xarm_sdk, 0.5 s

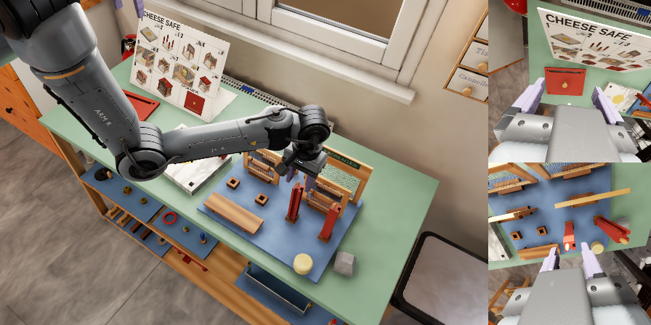R 355 -535 210, 0 0 -100, -3 -100 0, 45. L 587 259 341, 0 0 -100, 0 -100 0, 94. Base. Camera -177 -714 978, 52 34 -79, 55 -84 0
right.set_servo_cartesian([355.2, -535.1, 209.7, -179.7, 0.1, -1.5])
right.set_gripper_position(404)
left.set_servo_cartesian([587.0, 258.7, 340.8, -180.0, 0.0, 0.0])
left.set_gripper_position(850)
base.move(0.0, 0.0, 0.0)

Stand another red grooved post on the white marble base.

right.set_servo_cartesian([355.2, -536.5, 168.5, -179.8, 0.0, -1.5])
right.set_gripper_position(374)
left.set_servo_cartesian([587.1, 258.6, 340.8, -180.0, 0.0, 0.0])
base.move(0.0, 0.2, 0.0)
